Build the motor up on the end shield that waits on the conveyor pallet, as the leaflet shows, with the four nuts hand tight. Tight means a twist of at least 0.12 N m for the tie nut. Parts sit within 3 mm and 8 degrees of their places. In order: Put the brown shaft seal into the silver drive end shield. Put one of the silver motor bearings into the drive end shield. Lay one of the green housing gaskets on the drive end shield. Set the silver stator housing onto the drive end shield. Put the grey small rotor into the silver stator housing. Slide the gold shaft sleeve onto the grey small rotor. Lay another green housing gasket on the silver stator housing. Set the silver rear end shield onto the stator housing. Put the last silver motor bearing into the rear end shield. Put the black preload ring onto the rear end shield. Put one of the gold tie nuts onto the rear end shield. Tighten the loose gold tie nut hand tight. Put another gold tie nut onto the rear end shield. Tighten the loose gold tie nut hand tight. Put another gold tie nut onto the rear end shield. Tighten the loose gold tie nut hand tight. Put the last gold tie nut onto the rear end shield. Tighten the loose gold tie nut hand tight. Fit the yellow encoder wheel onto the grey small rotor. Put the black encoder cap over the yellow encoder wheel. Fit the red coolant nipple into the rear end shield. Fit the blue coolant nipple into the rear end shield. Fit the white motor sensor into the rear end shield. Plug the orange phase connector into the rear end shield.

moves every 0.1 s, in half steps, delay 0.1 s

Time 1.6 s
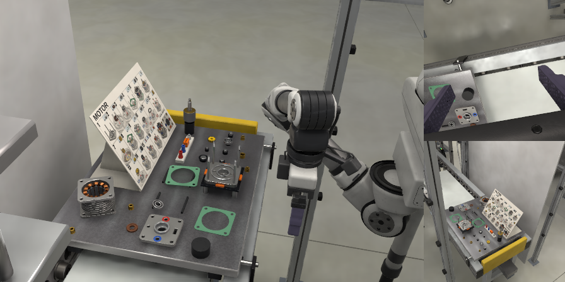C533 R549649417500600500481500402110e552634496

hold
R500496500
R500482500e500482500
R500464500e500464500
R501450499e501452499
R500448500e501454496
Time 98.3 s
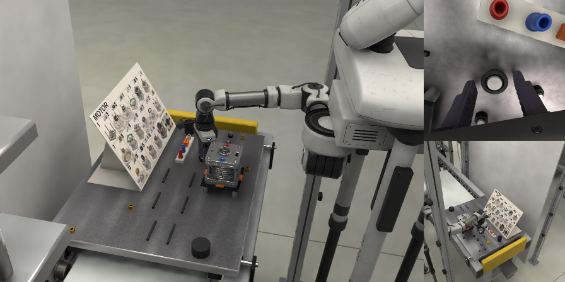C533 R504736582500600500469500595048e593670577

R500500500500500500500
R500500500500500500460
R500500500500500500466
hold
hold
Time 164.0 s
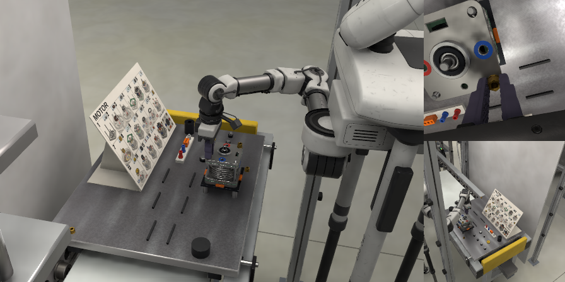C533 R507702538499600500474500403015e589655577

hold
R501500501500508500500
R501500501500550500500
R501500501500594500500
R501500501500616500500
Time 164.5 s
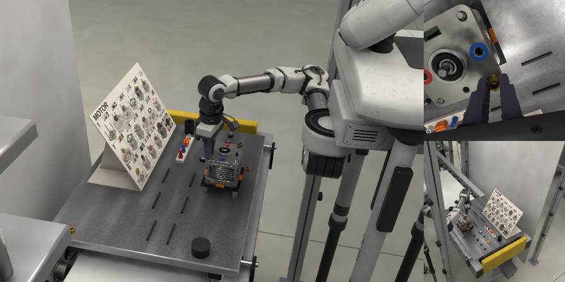C533 R507702538499600500444500417014e589653577

R501500501500620500500
R501500501500622500500
R501500501500624500500
R501500501500624500500
R501500501500622500500
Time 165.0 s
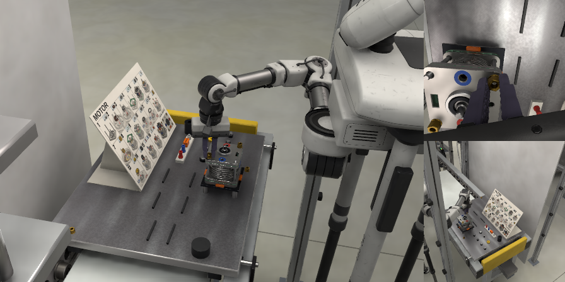C533 R508702538500600501401500511014e590644576

R501500501500622500500
R501500501500622500500
R501500501500622500500
R501500501500622500500e504476493
R501500501500622500500e503492497
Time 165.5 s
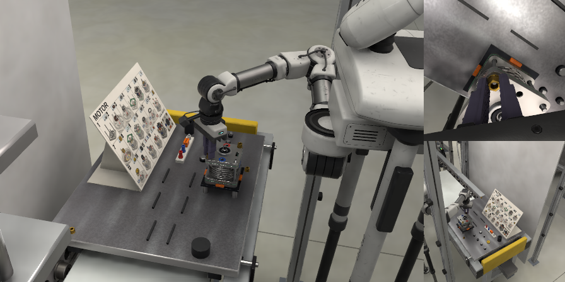C533 R508702538500600500454500589014e591637573

R501500501500622500500
R501500501500624500500e504500501
R501500501500624500500e501502501
R501500501500622500500e500508503
R501500501500622500500e500500500
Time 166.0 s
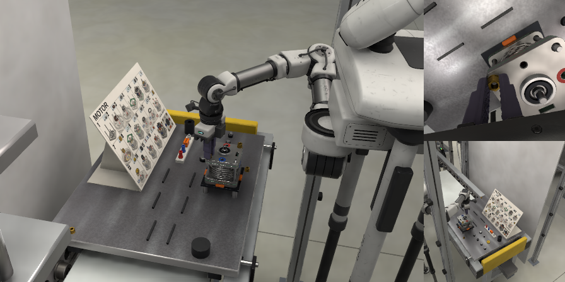C533 R508702538500600500567500575014e591635573

R501500501500622500500e500502500
R501498501500622500500e501504501
R501498501500622500500
R501498501500622500500e500500500
R501498501500622500500e500500500
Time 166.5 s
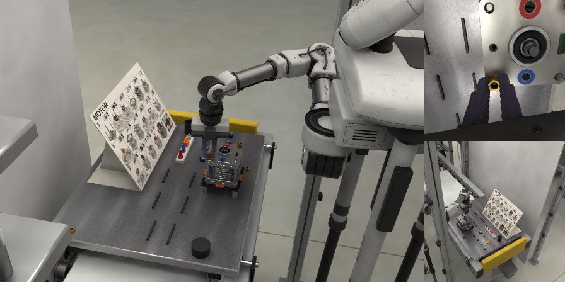C533 R508703538500600500597500475014e591635573

R501498501500612500500
R501500501500572500500
hold
R501498501500506500500
hold
